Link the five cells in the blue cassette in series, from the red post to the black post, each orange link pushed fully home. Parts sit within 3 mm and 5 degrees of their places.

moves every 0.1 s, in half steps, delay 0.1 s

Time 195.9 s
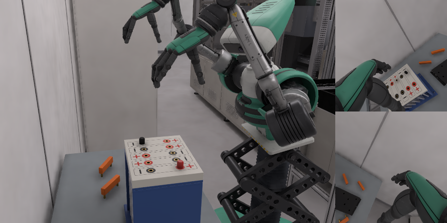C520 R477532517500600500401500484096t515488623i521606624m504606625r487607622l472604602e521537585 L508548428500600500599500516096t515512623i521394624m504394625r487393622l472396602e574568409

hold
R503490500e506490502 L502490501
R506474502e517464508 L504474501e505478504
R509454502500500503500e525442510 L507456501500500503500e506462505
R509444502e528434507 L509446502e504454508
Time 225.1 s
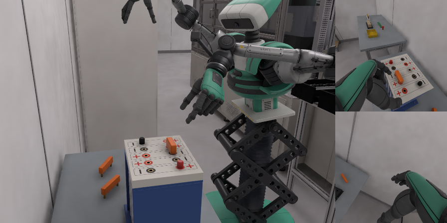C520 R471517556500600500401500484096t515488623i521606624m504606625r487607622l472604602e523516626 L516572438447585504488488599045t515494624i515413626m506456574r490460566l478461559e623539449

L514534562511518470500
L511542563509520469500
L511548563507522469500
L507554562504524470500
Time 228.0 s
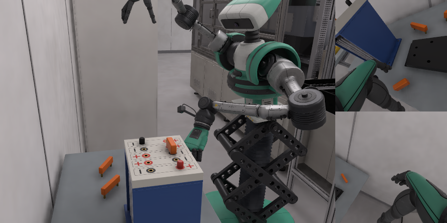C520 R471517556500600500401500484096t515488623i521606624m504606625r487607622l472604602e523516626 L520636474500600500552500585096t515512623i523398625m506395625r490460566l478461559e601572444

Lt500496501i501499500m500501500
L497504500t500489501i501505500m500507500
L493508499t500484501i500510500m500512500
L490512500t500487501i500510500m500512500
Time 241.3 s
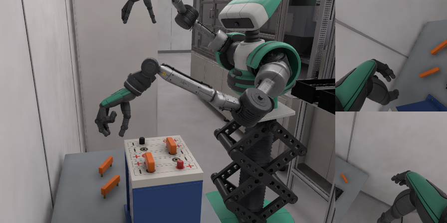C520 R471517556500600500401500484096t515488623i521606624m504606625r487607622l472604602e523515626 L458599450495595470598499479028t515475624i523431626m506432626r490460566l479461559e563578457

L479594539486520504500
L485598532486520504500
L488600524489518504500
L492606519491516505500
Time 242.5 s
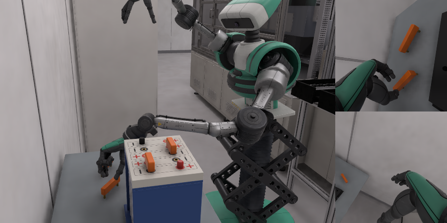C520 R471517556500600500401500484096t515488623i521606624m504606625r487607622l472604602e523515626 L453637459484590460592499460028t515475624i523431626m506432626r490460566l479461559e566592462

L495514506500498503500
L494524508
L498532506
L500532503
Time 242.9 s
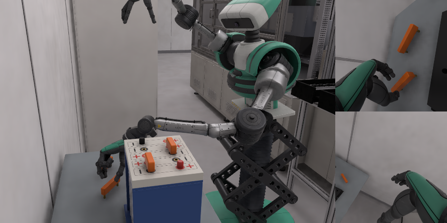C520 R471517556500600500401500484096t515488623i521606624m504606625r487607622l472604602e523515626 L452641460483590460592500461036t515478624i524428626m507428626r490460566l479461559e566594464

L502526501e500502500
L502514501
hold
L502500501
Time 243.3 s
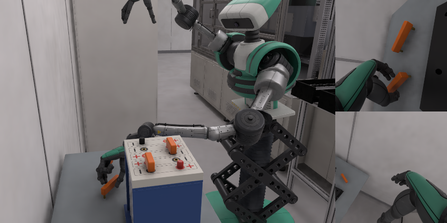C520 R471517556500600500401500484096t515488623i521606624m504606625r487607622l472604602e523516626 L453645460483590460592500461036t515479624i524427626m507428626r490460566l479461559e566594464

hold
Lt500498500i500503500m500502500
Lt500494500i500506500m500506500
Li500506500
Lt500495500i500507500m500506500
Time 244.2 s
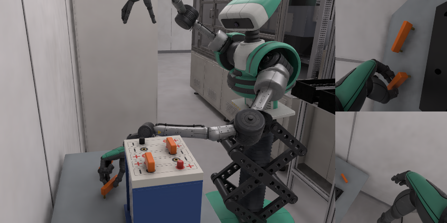C520 R471517556500600500401500484096t515488623i521606624m504606625r487607622l472604602e523516626 L453646460483590460592500461015t515470625i524440626m507439626r490460566l479461559e566595464

Lt500498500i500503500m500506500
Li500501500m500501500
Lt501489497i499503498m499502498r500500499
Lt501482494i498507497m499506496r500500497l500500498
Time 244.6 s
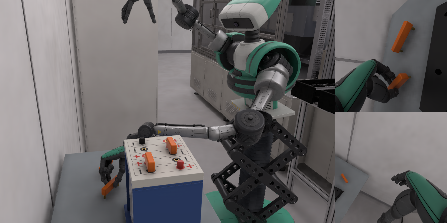C520 R471517556500600500401500484096t515488623i521606624m504606625r487607622l472604602e523516626 L453645460483590460592500461013t515470625i524442626m507442626r490460566l479461559e566595464

Lt502478492i498510496m499509495l501500497
Lt502480493r500500497
Li498511496m499510495r500500497l501499497
Lr500500497
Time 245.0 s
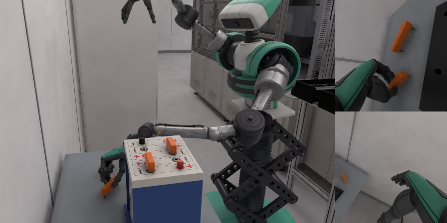C520 R471517556500600500401500484096t515488623i521606624m504606625r487607622l472604602e523516626 L453646460483590460592500461011t515468624i523442625m506442625r490460562l479461556e566595464

Lr500500497l500500498
Lr500500497l500500498
L500486500
L498466499
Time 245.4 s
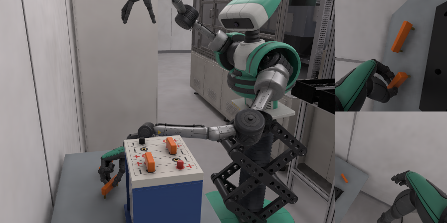C520 R471517556500600500401500484096t515488623i521606624m504606625r487607622l472604602e523516626 L453645460483590460592500461011t515468624i523442625m506442625r491460559l479461553e566594464

L498440499500502500500r499499498l500499498
L501418498500506500500
L505402491500512500500
L508394483500518500500
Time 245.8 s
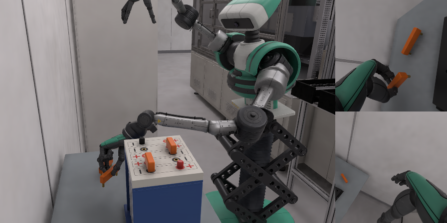C520 R471517556500600500401500484096t515488623i521606624m504606625r487607622l472604602e523516626 L453626459480590461589500455011t515468624i523442625m506442625r490459557l479460552e566589461

L513394474501524498500t501481494r500498499l500499499
L515396471501526498500
L522398466500528500500
L528398461500528500500
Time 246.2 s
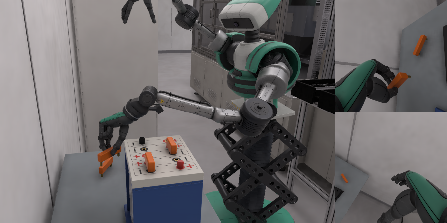C520 R471517556500600500401500484096t515488623i521606624m504606625r487607622l472604602e523516626 L457604453473590465579500438011t515468624i523442625m506442625r490457556l478459551e567581456

L536402455501526498500
L542406451501526498500
L551416449500522500500
L561426446500518500500
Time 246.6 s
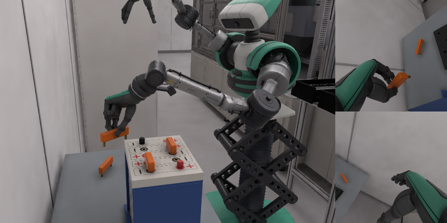C520 R471517556500600500401500484096t515488623i521606624m504606625r487607622l472604602e523516626 L464587444468590470568500427011t515468624i523442625m506442625r490457556l478459551e570574452

L571436444501510498500
L579446443
L581466444e564474474
L580486448e573478476
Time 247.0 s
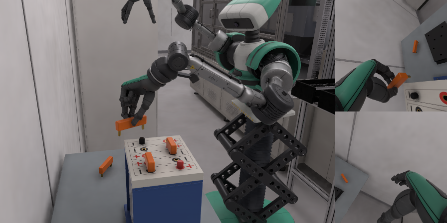C520 R471517556500600500401500484096t515488623i521606624m504606625r487607622l472604602e523515626 L480576432467590472565500424011t515468624i523442625m506442625r490457556l478459551e580568447

L570502461
L557512474
L534520486
L515526494
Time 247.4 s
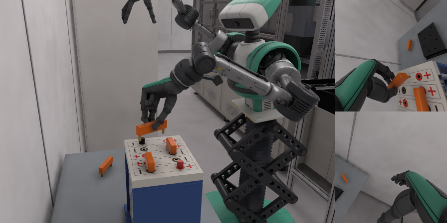C520 R471517556500600500401500484096t515488623i521606624m504606625r487607622l472604602e523516626 L492578426467590472565500424011t515468624i523442625m506442625r490457556l478459551e593565444

L503522500
hold
hold
hold
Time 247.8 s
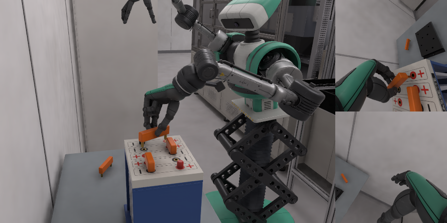C520 R471517556500600500401500484096t515488623i521606624m504606625r487607622l472604602e523516626 L492581426467590472565500424011t515468624i523442625m506442625r490457556l478459551e595565444

L505504504
L505508507500498500500
L503506505
hold
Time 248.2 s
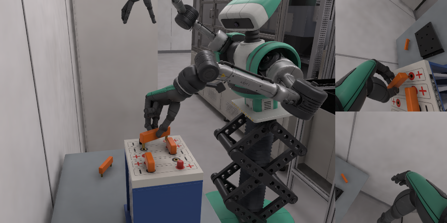C520 R471517556500600500401500484096t515488623i521606624m504606625r487607622l472604602e523516626 L493582426467590472565500424011t515468624i523442625m506442625r490457556l478459551e597564443

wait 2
L500500500
L499502502500498500500
L499504502
L499506502
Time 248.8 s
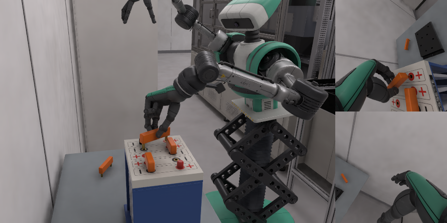C520 R471517556500600500401500484096t515488623i521606624m504606625r487607622l472604602e523516626 L493583427468590471566500425011t515468624i523442625m506442625r490457556l478459551e597564443

L500508500
L500510500
L500514500
L498516499
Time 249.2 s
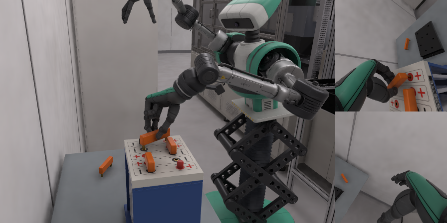C520 R471517556500600500401500484096t515488623i521606624m504606625r487607622l472604602e523516626 L493584427468590471566500425011t514468624i523442625m506442625r490457556l478459551e598564443

L498510499499500502500
L500510500
L500512500
L500512500
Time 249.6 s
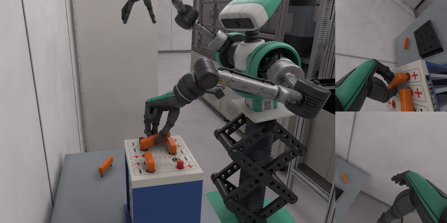C520 R471517556500600500401500484096t515488623i521606624m504606625r487607622l472604602e523516626 L493587427467590471566500425011t514468624i523442625m506442625r490457556l478459551e599563443

L500514500
L497516500
L497518500
hold
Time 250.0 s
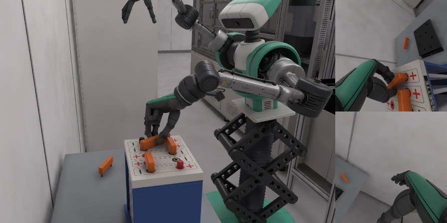C520 R472517556500600500401500484096t515488623i521606624m504606625r487607622l472604602e523516626 L493588427466589470566500425011t514468624i523443625m506442625r490457556l478459551e600563443

L498500499t503480493m500508497
hold
L497502498
hold
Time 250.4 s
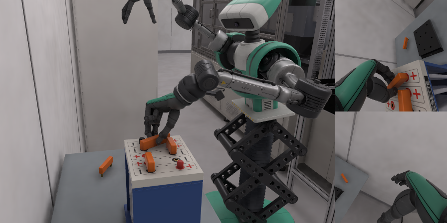C520 R471517556500600500401500484096t515488623i521606624m504606625r487607622l472604602e523516626 L493588427467590471566500425011t514468624i523443625m506442625r490457556l478459551e599563443

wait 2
Lt501490497i499505498m500505498
Lt499500500i500500501m500501500
Lt500501500i500499500m500499500
Lt500501500i500498500m500498500
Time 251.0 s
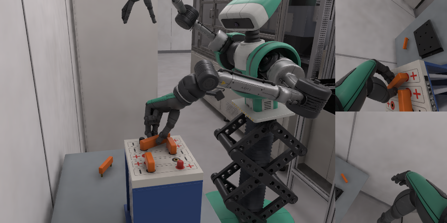C520 R471517556500600500401500484096t515488623i521606624m504606625r487607622l472604602e523516626 L493588427467590471566500425013t514469625i523442626m506442625r490457556l478459551e599563443

Lt500501500i500498500m500497500
Lt500502500i500497500m500497500
Lt501506500i500493500m500493500r500500503l500500502
Lt501504500r500501504l500501503
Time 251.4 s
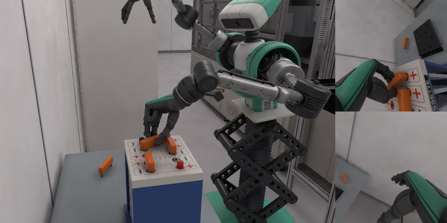C520 R471517556500600500401500484096t515488623i521606624m504606625r487607622l472604602e523516626 L492588427467590471566500425018t514471625i523439626m506438625r490457556l478459551e599563443

Lt501502500r500502507l501502506
Ll500501503
L502492501t500499500r500500504
L502476501r500500502l500500502
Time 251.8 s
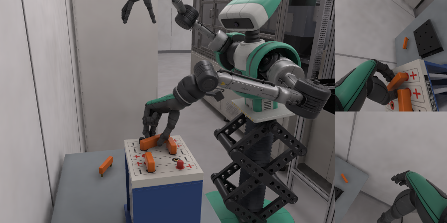C520 R471517556500600500401500484096t515488623i521606624m504606625r487607622l472604602e523516626 L492588427467590471566500425026t515474625i523433625m506433625r490459563l478460556e599563443

L496462512r500500502
L486458530
L472474552r500500502l500500502
L457500573
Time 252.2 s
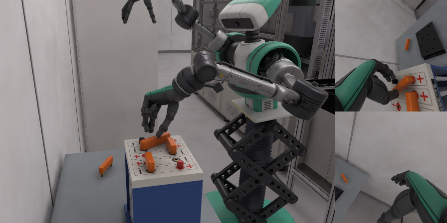C520 R471517556500600500401500484096t515488623i521606624m504606625r487607622l472604602e523515626 L491581431467590471566500425026t515474625i523433625m506433625r490459565l478460558e594566444

L447524583501498498500l501500501
L442538582
L442544579504494495500l501501501
L444548576508486493500
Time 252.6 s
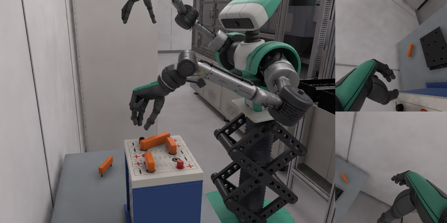C520 R471517556500600500401500484096t515488623i521606624m504606625r487607622l472604602e523516626 L479586448469591471567499426026t515474625i523433625m506433625r490459566l479460559e584573447

L444552576512478492500
L443554575513476490500
L444558570514476488500
L443562565514474488500
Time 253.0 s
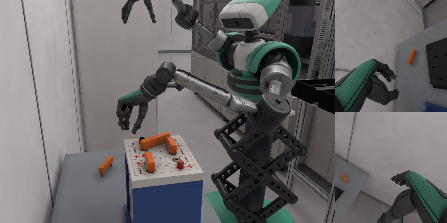C520 R471517556500600500401500484096t515488623i521606624m504606625r487607622l472604602e523515626 L466600466482596476579500439026t515474625i523433625m506433625r490459566l479461560e571579453

L444566560516474490500
L442566556517474491500
L443568552517474491500
L446570549516474492500
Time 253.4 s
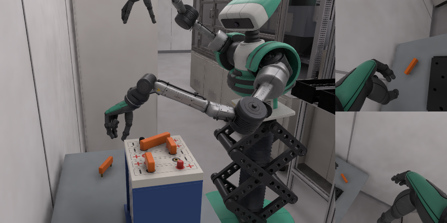C520 R471517556500600500401500484096t515488623i521606624m504606625r487607622l472604602e523516626 L456612477493599485588499453026t515474625i523433625m506433625r490459566l479461560e559585463

L448574546517474495500e461516546
L449578544517476495500
L457576537514480496500
L469570529510484497500
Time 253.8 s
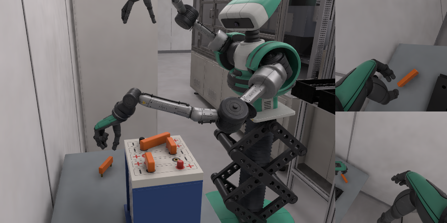C520 R471517556500600500401500484096t515488623i521606624m504606625r487607622l472604602e523515626 L444630489501600497596499471026t515474625i523433625m506433625r490459566l479461560e550588475

L482550516507488501500
L495524503
hold
hold
